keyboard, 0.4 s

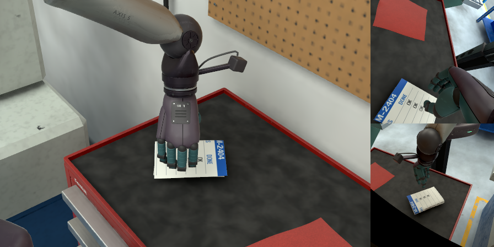R 14 639 751, 3 94 35, -2 35 -94, 27, tips 15 26 124, 21 67 126, 4 69 125, -13 68 122, -28 70 109. Camera 720, 1 60 80, 100 -1 0

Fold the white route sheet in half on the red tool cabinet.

> f9 w30 k10 x2 thumb 0 2 0
